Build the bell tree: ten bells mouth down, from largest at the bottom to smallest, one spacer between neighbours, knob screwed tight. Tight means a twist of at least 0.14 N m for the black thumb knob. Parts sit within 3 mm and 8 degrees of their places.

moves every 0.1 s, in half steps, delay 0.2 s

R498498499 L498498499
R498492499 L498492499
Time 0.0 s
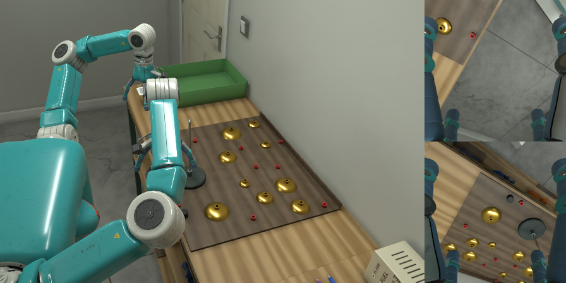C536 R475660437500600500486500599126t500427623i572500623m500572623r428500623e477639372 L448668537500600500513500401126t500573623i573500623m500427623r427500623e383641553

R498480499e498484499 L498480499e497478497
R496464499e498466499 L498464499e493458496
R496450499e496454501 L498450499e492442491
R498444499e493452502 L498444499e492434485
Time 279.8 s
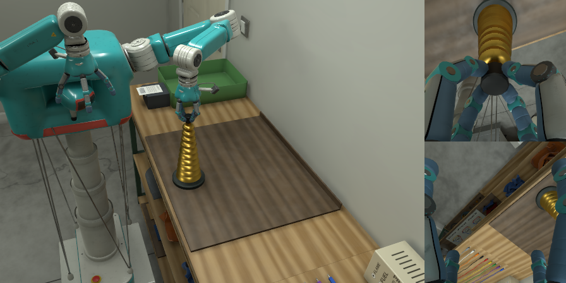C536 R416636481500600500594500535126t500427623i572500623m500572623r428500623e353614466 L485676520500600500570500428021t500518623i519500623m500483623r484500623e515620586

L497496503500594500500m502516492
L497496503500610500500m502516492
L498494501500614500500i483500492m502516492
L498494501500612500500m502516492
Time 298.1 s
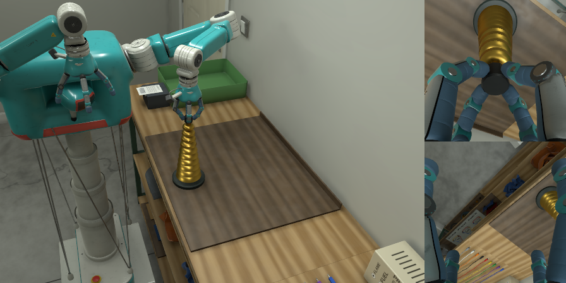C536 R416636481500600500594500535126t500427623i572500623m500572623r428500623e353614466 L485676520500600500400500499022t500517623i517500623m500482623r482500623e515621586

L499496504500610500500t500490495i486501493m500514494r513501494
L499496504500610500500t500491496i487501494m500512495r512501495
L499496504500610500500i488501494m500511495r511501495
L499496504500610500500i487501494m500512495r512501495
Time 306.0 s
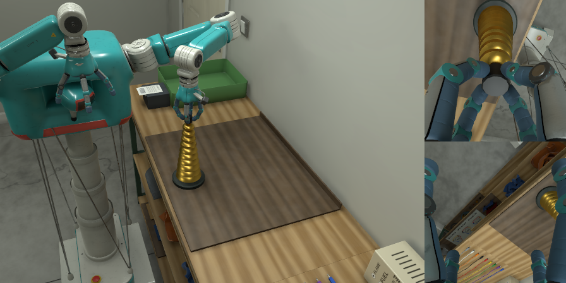C536 R416636481500600500594500535126t500427623i572500623m500572623r428500623e353614466 L485676520500600500476500403022t500517624i517500623m500482623r481500623e515621586

L498496506500610500500
L498496506500610500500
L498496506500610500500
L498496506501608498500
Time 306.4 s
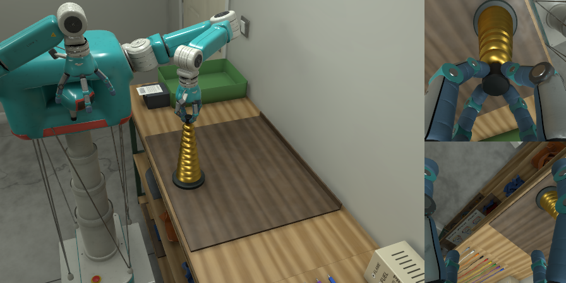C536 R416636481500600500594500535126t500427623i572500623m500572623r428500623e353614466 L485676520500600500413500451022t500517623i517500623m500482623r481500623e515621586

L500496506501608498500
L501496504500610500500
L501496504502610501500
L501496502500610500500
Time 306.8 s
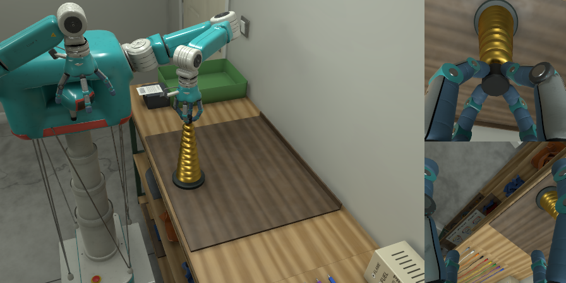C536 R416636481500600500594500535126t500427623i572500623m500572623r428500623e353614466 L485676520500600500404501530022t500517623i517500623m500482623r481500623e515622586

L501496502500610500500
L501494502500610500500e498494501
L501494502501608498500
L502494501501602498500
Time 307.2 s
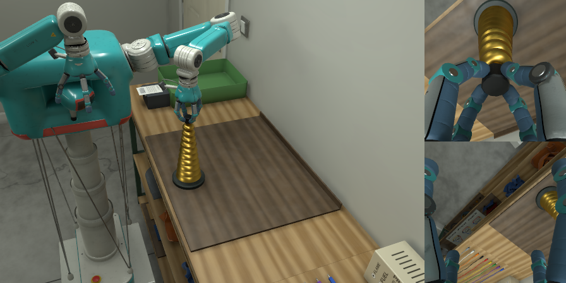C536 R416636481500600500594500535126t500427623i572500623m500572623r428500623e353614466 L485676520500600500457500590022t500517623i517500623m500482623r481500623e515622586

L502494501500564500500
L502494501500524500500
hold
hold
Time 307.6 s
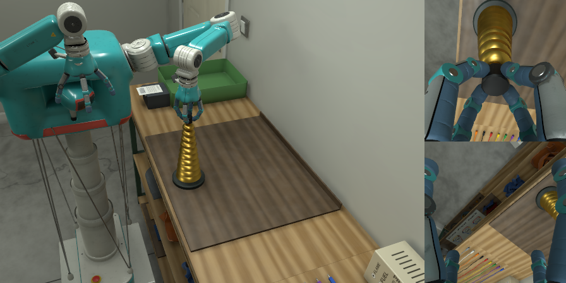C536 R416636481500600500594500535126t500427623i572500623m500572623r428500623e353614466 L485676520500600500523500597022t500517623i517500623m500482623r481500623e515622586

Lt500490495i487500494m500513494r511500495
Lt500497498i495500498m500505498r504500498
Lt500501500i501500500m500499500r499500500
Lt500502500i502500500m500498500r498500500
Lt500503500i503500500m500497500r497500500
Lt500504500i503500500m500496500r496500500
Lt500505500i506500499m500496500r496500500
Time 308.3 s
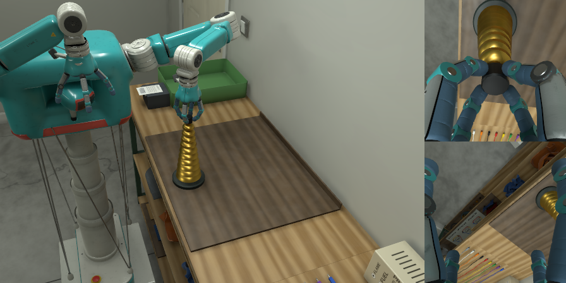C536 R416636481500600500594500535126t500427623i572500623m500572623r428500623e353614466 L485676520500600500525500597026t500519624i519500624m500480624r480500623e515622586

Li504500499
hold
hold
L498498501500492500500
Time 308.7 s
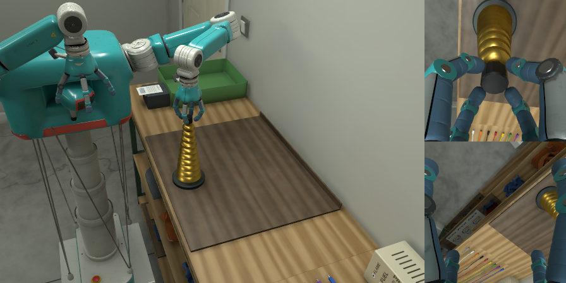C536 R416636481500600500594500535126t500427623i572500623m500572623r428500623e353614466 L485676520500600500525500597035t500524624i524500623m500476623r476500623e515622586

L498498501500456500500
L499496502500418500500
L499496502500400500500
L499496502498396499500
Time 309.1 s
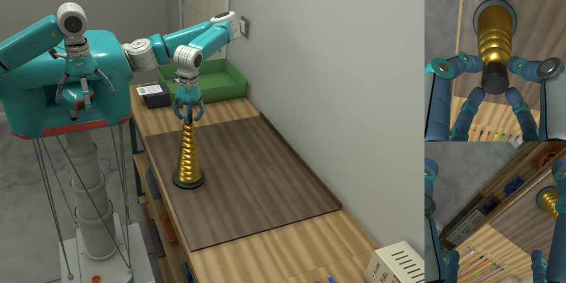C536 R416636481500600500594500535126t500427623i572500623m500572623r428500623e353614466 L485676520500600500511500599036t500525624i525500623m500475623r475500623e515622586

L498496501498394499500
L498496501500394500500
L498498501499396502500
L500498500500396500500
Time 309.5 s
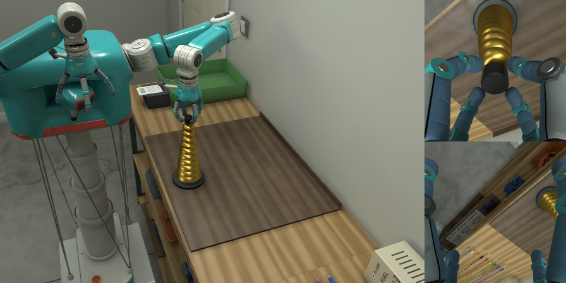C536 R416636481500600500594500535126t500427623i572500623m500572623r428500623e353614466 L485676520501600500439501579036t500525624i525500623m500475623r475500623e515622586

L499496502500396500500e498494501
L499496502500396500500
L499496502500394500500
L501498502500394500500
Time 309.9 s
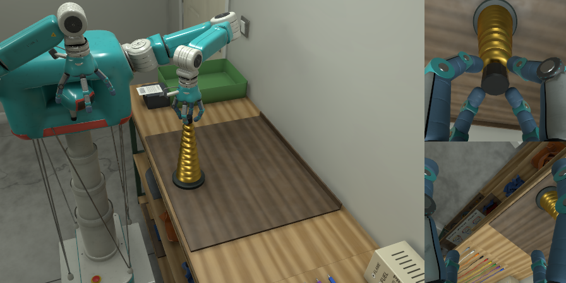C536 R416636481500600500594500535126t500427623i572500623m500572623r428500623e353614466 L485676520500600500401500513036t500525624i525500623m500475623r475500623e515621586

L499496502498396499500
L499496502498396499500
L499496502500396500500
L499496502500396500500
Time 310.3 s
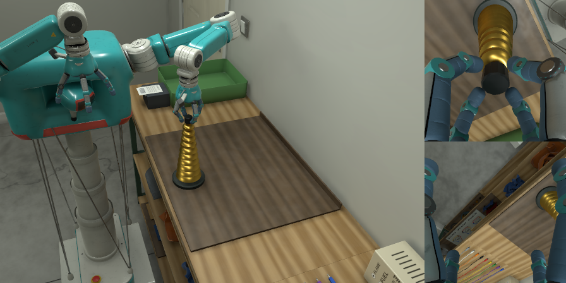C536 R416636481500600500594500535126t500427623i572500623m500572623r428500623e353614466 L485676520500600500420500439036t500525624i525500623m500475623r475500623e515621586

L498498501500394500500
L498498501500394500500
L500496500500396500500e498492499
L500496500500396500500
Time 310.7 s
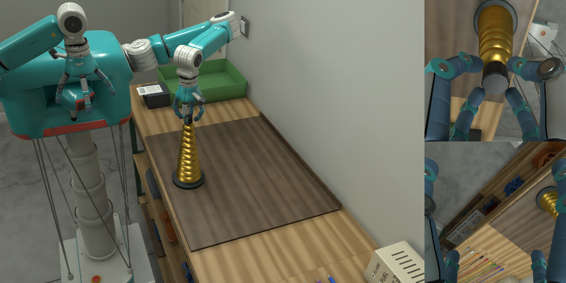C536 R416636481500600500594500535126t500427623i572500623m500572623r428500623e353614466 L485676520500600500486500401036t500525624i525500623m500475623r475500623e515621586

L499496502500396500500
L499498502500396500500
L499496502500394500500
L499496502500402500500
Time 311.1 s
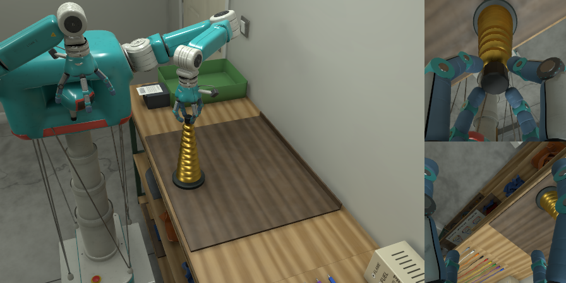C536 R416636481500600500594500535126t500427623i572500623m500572623r428500623e353614466 L485676520500600500560500420036t500525624i525500623m500475623r475500623e515621586

L499496502500438500500
hold
hold
hold
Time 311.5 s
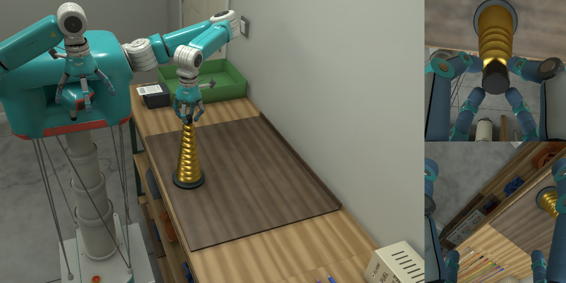C536 R416636481500600500594500535126t500427623i572500623m500572623r428500623e353614466 L485676520500600500596500473036t500525624i525500623m500475623r475500623e515621586

Lt500494499i495500500m500506499r504500500
hold
Lt500494499r504500500
Lt500495500i495500500m500504500r504500500
Lt500501500i495500500m500504500r504500500
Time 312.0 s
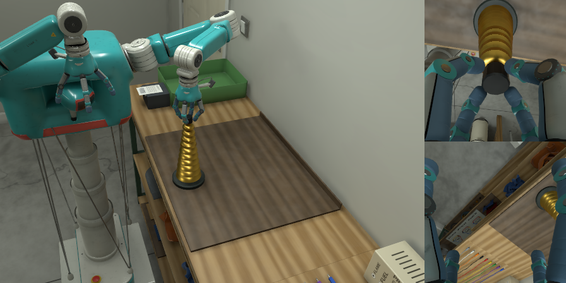C536 R416636481500600500594500535126t500427623i572500623m500572623r428500623e353614466 L485676520500600500597500474028t500520623i522500623m500479623r478500623e515621586

Li495500500m500499500r504500500
L499498502500522500500t500496498i496500498m500504498r504500498
L499498502500562500500t500489496i488500494m500513494r512500494
L499498502500592500500t500484493i480500488m500521489r520500489
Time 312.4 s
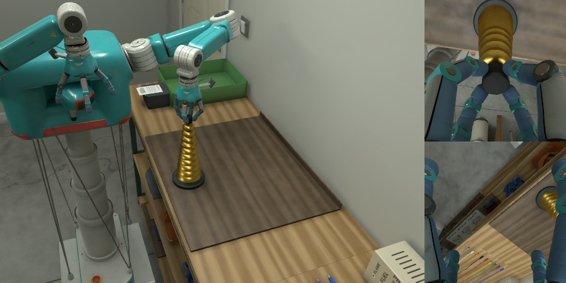C536 R416636481500600500594500535126t500427623i572500623m500572623r428500623e353614466 L485676520500600500597500474026t500520623i519500624m500481623r480500623e515621586

L499496502500600500500t500484492i478500487m500522488r522500488
L498496501500602500500
L498496501500602500500i479500488
L498496501498602499500
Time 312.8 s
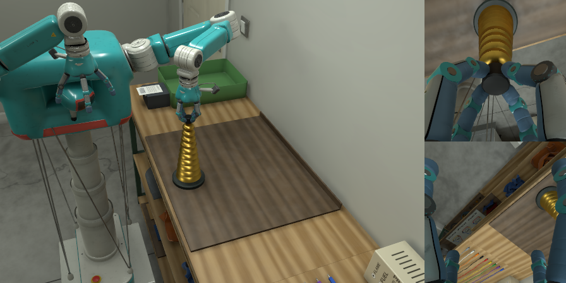C536 R416636481500600500594500535126t500427623i572500623m500572623r428500623e353614466 L485676520500600500566500425022t500517623i517500622m500482622r482500622e515621586

L498496501500602500500e499492504
L497496503500602500500
L497496503500602500500
L497496503500602500500
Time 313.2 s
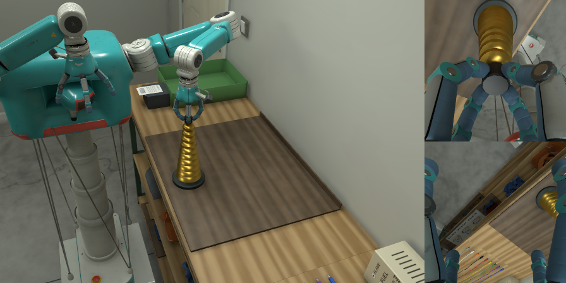C536 R416636481500600500594500535126t500427623i572500623m500572623r428500623e353614466 L485676520500600500496500400022t500517623i517500622m500482622r482500622e515621586

L499496504500602500500
L499496502500602500500
L499496504500602500500
L499496504500602500500
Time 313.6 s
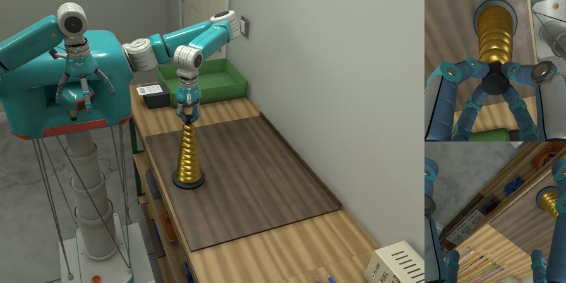C536 R416636481500600500594500535126t500427623i572500623m500572623r428500623e353614466 L485676520500600500428500430022t500517623i517500622m500482622r482500622e515621587

L499496502500600500500
L499496502500586500500
L499496502500562500500
L499496502500544500500
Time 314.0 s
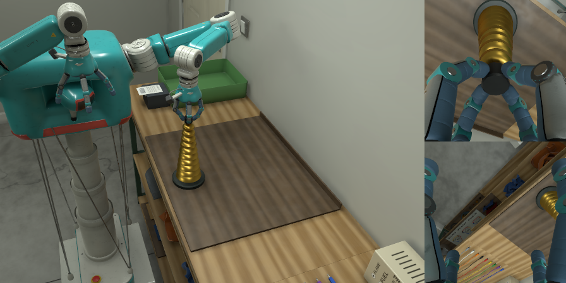C536 R416636481500600500594500535126t500427623i572500623m500572623r428500623e353614466 L485677520500600500400500498022t500517623i517500622m500482622r482500622e515621587

L499496502501538498500
L499496502501536498500
L499496502500536500500
L499496502500536500500t500484491i480499489r520499489
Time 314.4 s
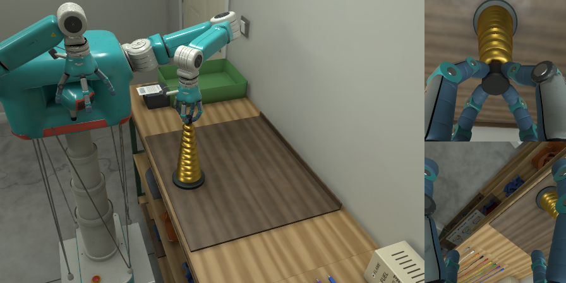C536 R416636481500600500594500535126t500427623i572500623m500572623r428500623e353614466 L485677520500600500407500537022t500517623i517500622m500482622r482500622e515622586

L499496504500536500500
L499496504500536500500
L499496502500538500500
L499496502500532500500
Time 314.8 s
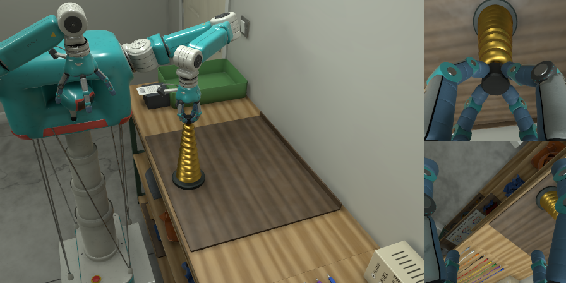C536 R416636481500600500594500535126t500427623i572500623m500572623r428500623e353614466 L485677520500600500420500560022t500517622i517500622m500482622r482500622e515622586

L499496502500522500500
L499496502500516500500
L499496502500514500500
L499496502500512500500
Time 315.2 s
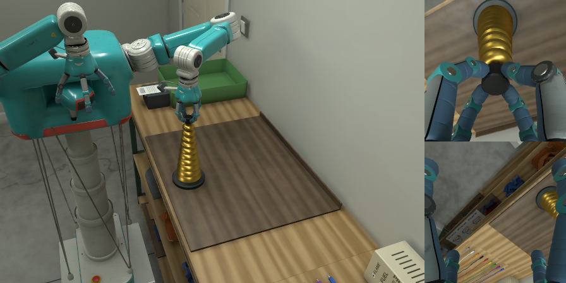C536 R416636481500600500594500535126t500427623i572500623m500572623r428500623e353614466 L485677520500600500435500576022t500517622i517500622m500482622r482500622e515622586

L499496502500512500500
L499496502500514500500e497490503
L499496502500514500500
L499498502500496500500i480499489r520499489e502506499
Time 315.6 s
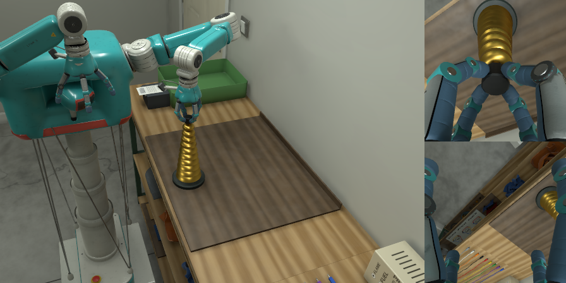C536 R416636481500600500594500535126t500427623i572500623m500572623r428500623e353614466 L485677520500600500442500582022t500517622i517500622m500482622r482500622e515622586

Li480499489r520499489
Li480499490r521499489
Li480499489m500522487r520499489
Li480499489r520499489
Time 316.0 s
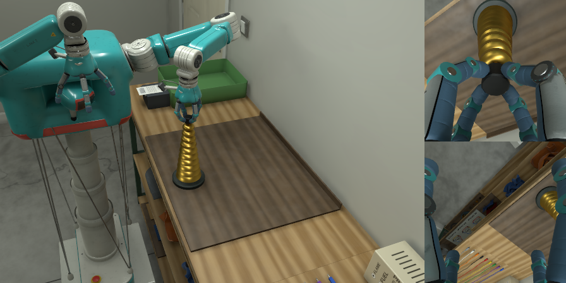C536 R416636481500600500594500535126t500427623i572500623m500572623r428500623e353614466 L485677520500600500442500582022t500517622i517500622m500482622r482500622e516622586

Lt500491496i488499495m500513494r512499495
Lt500499500i499500500m500501500r501500500
Lt500501500i501500500m500499500r499500500
Lt500502500i502500500m500498500r498500500
Lt500503499i503500499m500497499r497500499
Lt500507500i508500500m500493500r493500500
Lt500510500i511500500m500490500r490500500
Lr492500501
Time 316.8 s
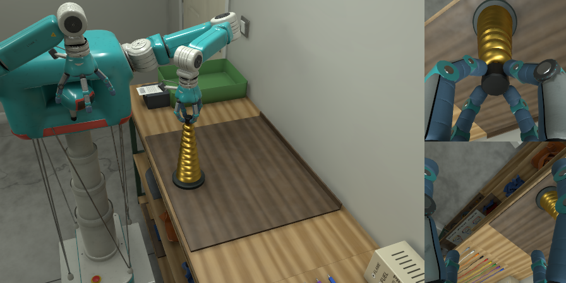C536 R416636481500600500594500535126t500427623i572500623m500572623r428500623e353614466 L485677520500600501443500582029t500521623i521500623m500479622r479500622e516622586

Li505500500
R499498502
L499486502
L498468501
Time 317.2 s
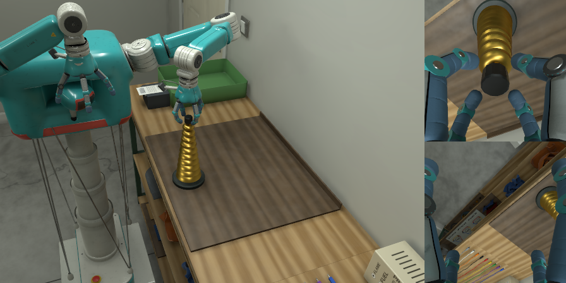C536 R416636481500600500594500535126t500427623i572500623m500572623r428500623e353614466 L485677520500600501443500582046t500530623i530500623m500470623r470500623e516622586

L505450504
L519432507
L543430516
L570446526
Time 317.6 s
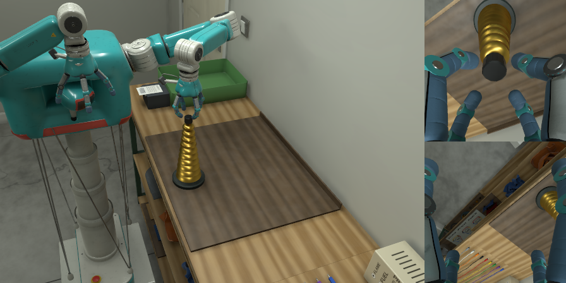C536 R416636481500600500594500535126t500427623i572500623m500572623r428500623e353614466 L486669521500600500443500582047t500530623i530500623m500470623r470500623e515621586

L582462532
L580470533
L565474527
L548478520
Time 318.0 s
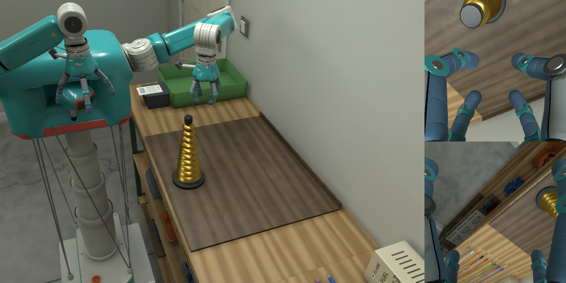C536 R416636482500600500594500535126t500427623i572500623m500572623r428500623e353614466 L501659526500600500443500582047t500530623i530500623m500470623r470500623e513620595

L532482513
L515490506
hold
hold
